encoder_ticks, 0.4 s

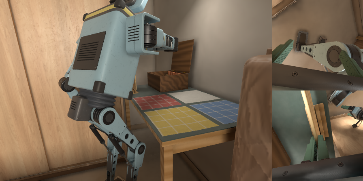R joints 109 -2 -90 118 -96 93 64, 265 71 927, 1 0 -100, -82 57 -1, 5. L joints -17 13 -3 83 -120 34 -28, 93 234 463, 24 -43 -87, 9 -88 46, 110. Torso joints 424. Base. Camera -558 -711 1073, 72 65 -24, 66 -75 -6
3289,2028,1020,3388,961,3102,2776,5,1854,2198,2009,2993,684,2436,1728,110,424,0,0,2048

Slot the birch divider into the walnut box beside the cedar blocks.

3340,2127,1083,3351,1033,3130,2643,0,1856,2198,2008,2986,688,2434,1722,110,426,0,0,2048
